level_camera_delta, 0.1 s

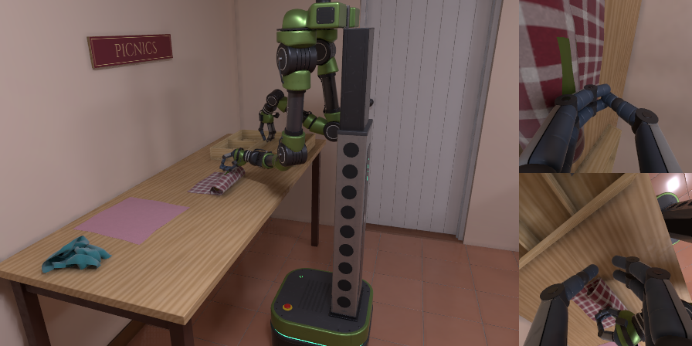R 21 543 2044, -1 100 0, 66 1 -75, 19, tips 0 -19 146, 12 17 147, -12 18 147. L -211 646 1903, -81 50 31, -47 -87 18, 0, tips 0 3 144, 12 -2 145, -12 -1 146. Base. Camera 726, -1 34 94, 100 3 0

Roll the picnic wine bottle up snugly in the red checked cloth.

R500500500500500500501t500500500i500500500m500500500 L488502504500500500500t500488494i500506497m500509496 B500500500
